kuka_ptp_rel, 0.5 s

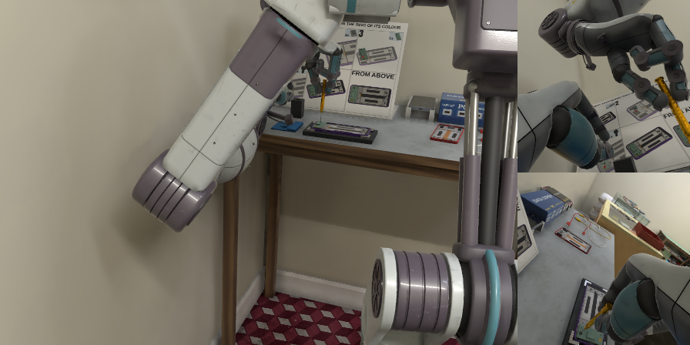R joints 116 -21 -111 53 -72 116 2, 635 250 937, -6 -7 -100, -36 -93 9, 0, tips 21 46 153, 24 70 155, 9 56 79. L joints 14 34 0 107 23 11 24, 706 349 906, 88 -31 -36, -41 -10 -91, 0, tips 22 -45 154, 25 -71 155, 9 -55 93. Torso joints 465. Base. Camera -817 214 1254, 92 13 -37, 15 -99 3

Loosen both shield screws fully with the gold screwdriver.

R: PTP_REL {A1 2.17, A2 -0.06, A3 -1.07, A4 0.95, A5 1.98, A6 -0.50, A7 -0.26}
L: PTP_REL {A1 -1.06, A2 0.10, A3 1.00, A4 1.50, A5 0.15, A6 -0.30, A7 0.03}
L: GRIP(0.6)
SET_torso({t1 -3.9})
